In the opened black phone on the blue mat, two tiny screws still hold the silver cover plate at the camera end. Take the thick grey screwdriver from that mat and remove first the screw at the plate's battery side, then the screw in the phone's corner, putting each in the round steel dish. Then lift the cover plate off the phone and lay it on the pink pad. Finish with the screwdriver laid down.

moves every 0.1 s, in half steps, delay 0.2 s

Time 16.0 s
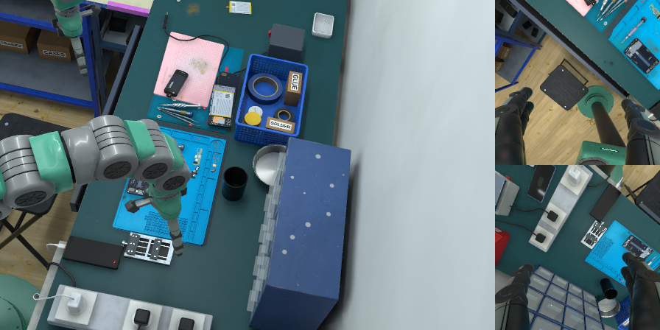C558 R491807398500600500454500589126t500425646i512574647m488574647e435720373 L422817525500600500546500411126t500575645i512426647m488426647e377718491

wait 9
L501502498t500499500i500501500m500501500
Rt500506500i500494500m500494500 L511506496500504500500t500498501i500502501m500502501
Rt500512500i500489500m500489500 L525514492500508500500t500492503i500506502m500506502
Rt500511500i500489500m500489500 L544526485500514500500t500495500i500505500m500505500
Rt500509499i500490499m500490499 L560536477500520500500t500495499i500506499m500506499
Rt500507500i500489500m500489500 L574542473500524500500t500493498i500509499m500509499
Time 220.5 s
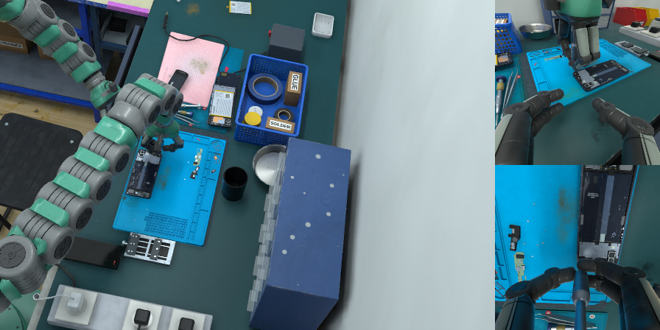C558 R483876489499600500400499492000t500490629i512507631m488508631e454801434 L459873506566552445436500424040t500529645i512472646m488472647e372789542

R499502502500422500500
R497502503500424500500
R497502503500438500500
R500502500500466500500
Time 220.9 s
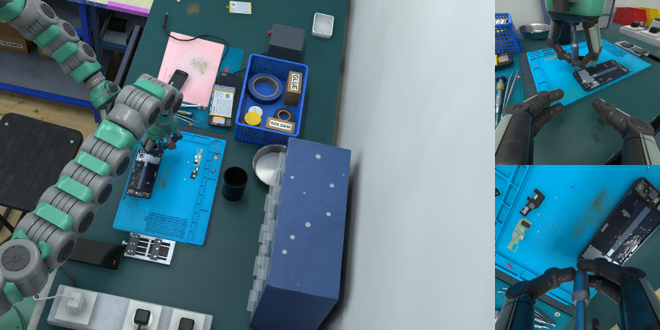C558 R483876490500600500420499441000t500490629i512507631m488508631e454803435 L459873506566552445436500424040t500529645i512472646m488472647e372789542

hold
hold
hold
Rm500497498
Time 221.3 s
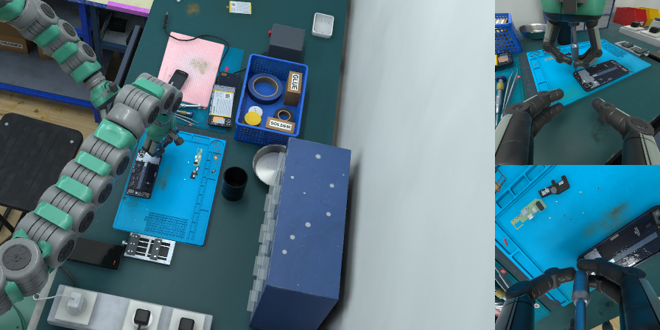C558 R483876490500600500434500425000t500490629i512507631m488508631e454803435 L459873506566552445436500424040t500529645i512472646m488472647e372789542

R500502500t500501499i500500499m500499499
Rt500496499i500505499m500504499
Rt500493501i500508500m500508500
Rt500493501i500508500m500508500
Rt500496500i500506500m500506499
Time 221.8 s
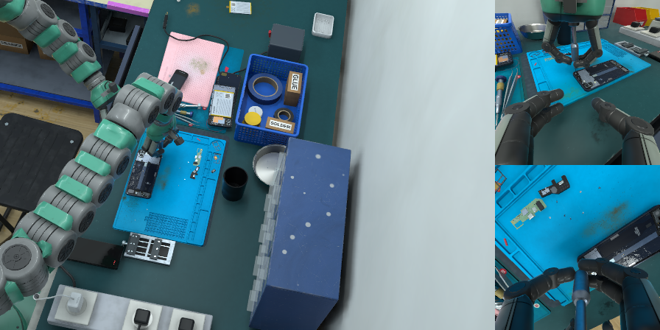C558 R483876490500600500434500425008t500487629i512512631m488511631e454803435 L459873506566552445436500424040t500529645i512472646m488472647e372789542

Ri500503500
Ri500501500m500501500
hold
Ri500499500
Rm500499500
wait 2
R501502498502512501500
R503502497500540500500
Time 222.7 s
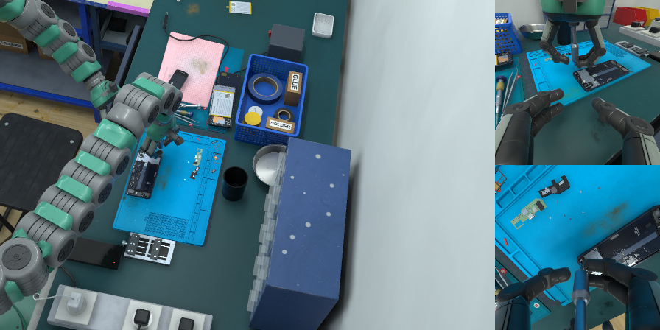C558 R483876490500600500434500425016t500483629i512516631m488516631e454803435 L459873506566552445436500424040t500529645i512472646m488472647e372789542

R503502497500564500500
R503502497500572500500
R502502494500574500500
R501502496500574500500
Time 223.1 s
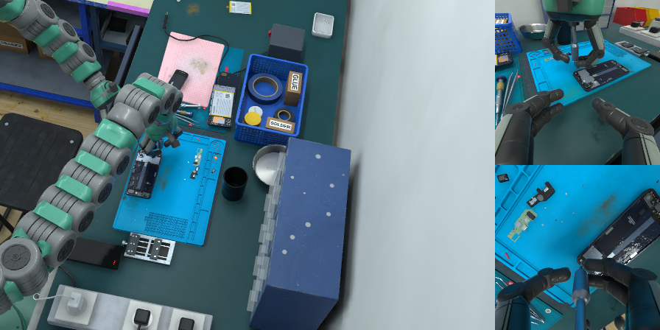C558 R483876490499600500413500451016t500483629i512516631m488516631e454802434 L459873506566551445436500424040t500529645i512472646m488472647e372789542

R501502496500574500500
R500500497498574499500
R501500496498574499500
R501502496500574500500
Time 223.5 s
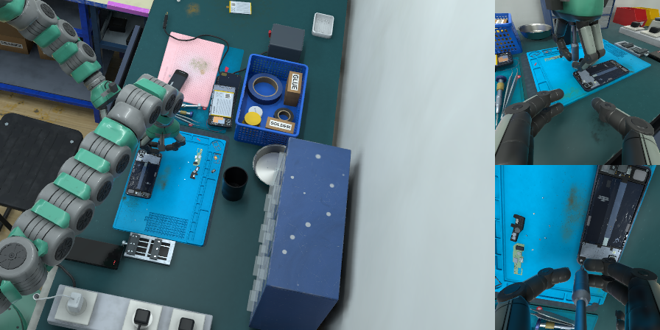C558 R483876489499600500400499497016t500483629i512516631m488516631e454799434 L459873506566551445436500424040t500529645i512472646m488472647e372789542

R498500496501574498500
R495500496498574499500
R498500499498574499500
R497502497498574499500
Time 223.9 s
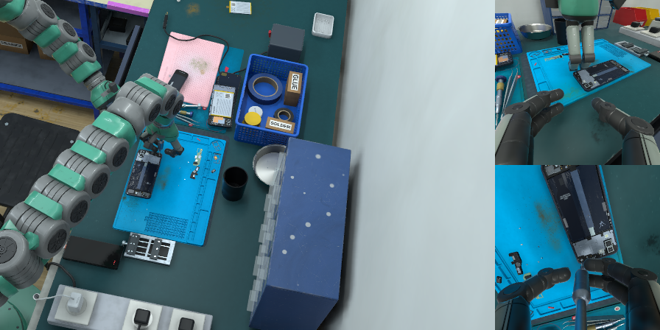C558 R483876488500600500417500556016t500483629i512516631m488516631e452791435 L459873506566551445436500424040t500529645i512472646m488472647e372789542

R497500497500572497500
R496502499500572500500
R496502499500574500500
R496502499498574499500
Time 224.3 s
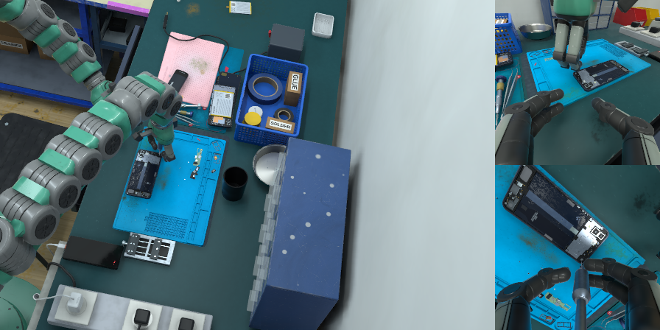C558 R483876488500600500458500591016t500483629i512516631m488516631e449785438 L459873506566551445436500424040t500529645i512472646m488472647e372789542

R497502500498574499500
R497502503498574499500
R497502500498574499500
R496504499498574499500
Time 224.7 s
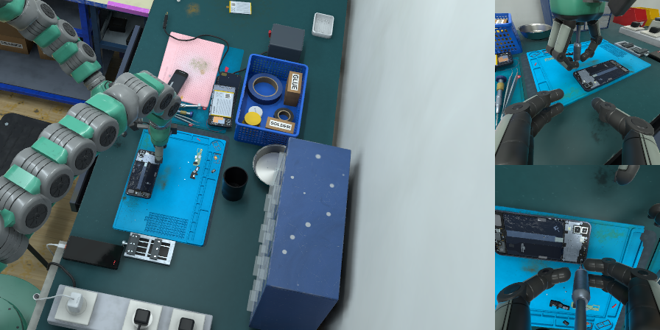C558 R482876488500600500512500599016t500483629i512516631m488516631e447782441 L459873506566551445436500424040t500529645i512472646m488472647e372789542

R496504499498574499500
R497504503500574500500
R498504506500572500500
R499504504498572499500
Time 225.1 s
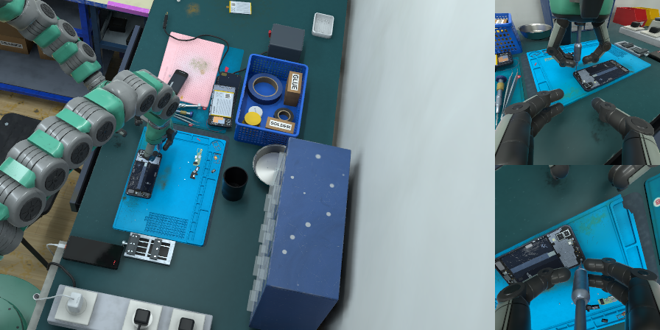C558 R481876487500600499557501582016t500483629i512516631m488516631e446780442 L459873506566551445436500424040t500529645i512472646m488472647e372789542

R500504503498574499500
R499504504500574500500
R500506503500574500500
R499506504498574499500
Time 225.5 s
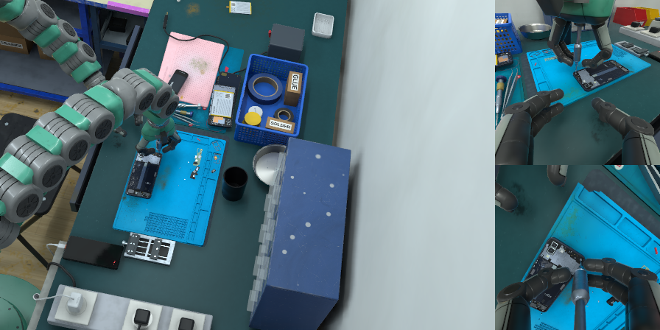C558 R480876488499600499594501534016t500483629i512516631m488516631e445780444 L459873506566552445436500424040t500529645i512472646m488472647e372789542

R501506506498574499500
R503506505498574499500
R502506504500574500500
R503506503500574500500
